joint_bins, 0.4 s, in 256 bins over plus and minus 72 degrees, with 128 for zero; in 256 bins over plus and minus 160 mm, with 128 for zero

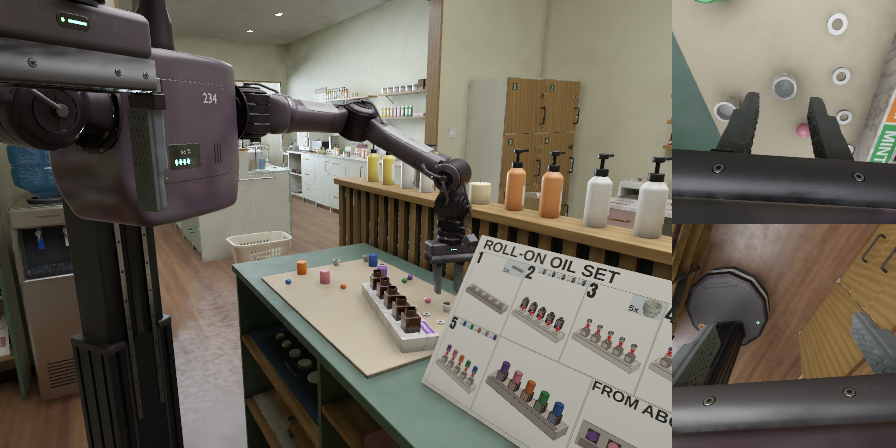R joints -4 131 15 106 -84 42 116, 402 -400 427, 0 0 -100, 0 -100 0, 110. L joints 87 64 -115 75 -63 6 -131, 479 467 72, 0 0 -100, -80 -59 0, 40. Torso joints 860. Base. Camera 666 -571 478, -42 88 -23, 90 43 -1

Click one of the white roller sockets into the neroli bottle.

128 128 128 128 128 128 128 255 122 125 128 124 133 129 128 92 128 128 128 128
